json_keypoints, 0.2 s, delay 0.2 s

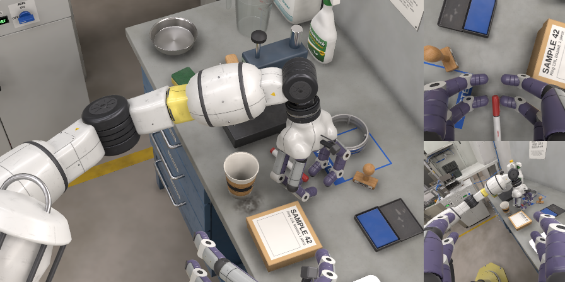R 534 -99 420, 31 82 -48, 81 -49 -32, 202, tips 29 -117 235, 29 116 235, -29 116 235, -29 -116 235. L 927 173 9, 2 -32 -95, -100 -7 0, 28, tips 29 27 210, 29 -27 211, -29 -26 210, -29 27 210. Camera 162 -523 1519, 33 51 -80, 84 -54 0
{"right": {"points": [497.3, -196.9, 478.5, 444.1, -44.2, 455.3, 624.1, -153.0, 385.4], "thumb": [29.5, -116.6, 234.6], "index": [29.5, 116.4, 234.7], "middle": [-29.5, 116.4, 234.7], "ring": [-29.5, -116.4, 234.7]}, "left": {"points": [924.7, 211.4, 122.9, 902.9, 171.5, 9.3, 950.9, 175.0, 9.1], "thumb": [29.5, 27.1, 210.4], "index": [29.5, -26.7, 210.8], "middle": [-29.5, -26.3, 210.2], "ring": [-29.5, 26.7, 210.3]}}

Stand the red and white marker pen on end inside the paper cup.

{"right": {"points": [497.5, -197.1, 478.4, 444.3, -44.4, 455.2, 624.3, -153.3, 385.3]}, "left": {"points": [924.2, 211.4, 122.9, 907.0, 171.9, 9.2, 946.2, 174.7, 9.1], "thumb": [29.5, 22.1, 210.4], "index": [29.5, -21.7, 210.8], "middle": [-29.5, -21.4, 210.3], "ring": [-29.5, 21.6, 210.3]}}
